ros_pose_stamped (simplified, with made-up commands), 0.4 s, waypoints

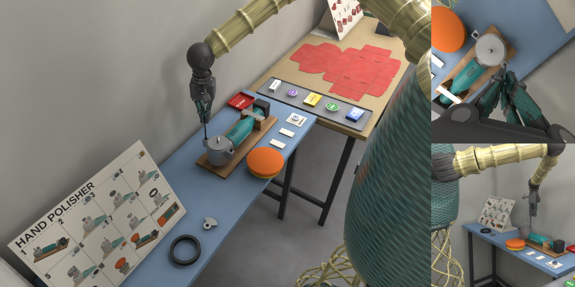R 736 -137 199, 0 1 -100, 87 50 0, 4. Base. Camera 162 527 929, 44 -55 -71, -80 -59 -4
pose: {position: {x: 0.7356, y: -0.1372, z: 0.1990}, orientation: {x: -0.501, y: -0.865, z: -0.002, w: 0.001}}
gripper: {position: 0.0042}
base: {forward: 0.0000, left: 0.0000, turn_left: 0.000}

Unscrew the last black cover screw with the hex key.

pose: {position: {x: 0.7372, y: -0.1365, z: 0.1907}, orientation: {x: -0.426, y: -0.905, z: 0.002, w: 0.003}}
gripper: {position: 0.0000}
base: {forward: 0.0000, left: 0.0000, turn_left: -0.001}
